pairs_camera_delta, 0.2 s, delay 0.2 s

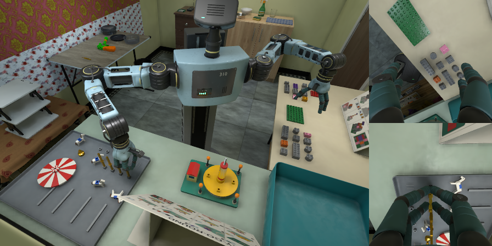R -232 174 802, -1 73 68, -39 63 -68, 0, tips 19 -6 130, 19 6 130, -19 9 131, -19 -9 131. L 636 -103 983, -1 73 68, 54 58 -61, 112, tips 19 66 131, 19 -66 131, -19 -66 131, -19 66 131. Base. Camera 1575, 1 -73 -69

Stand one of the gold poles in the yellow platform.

R: position x=+0 y=-18 z=-17 rotation rx=+0.4 ry=+0.1 rz=-0.1 grip=+1 thumb thumb_x=+0 thumb_y=+7 thumb_z=-3 index index_x=+0 index_y=-11 index_z=-6 middle middle_x=+0 middle_y=-15 middle_z=-7 ring ring_x=+0 ring_y=+15 ring_z=-7 | L: position x=+0 y=+0 z=+0 thumb thumb_x=+0 thumb_y=+0 thumb_z=+0 ring ring_x=+0 ring_y=+0 ring_z=+0 | base forward=+0 left=+0 turn_left=+0.0
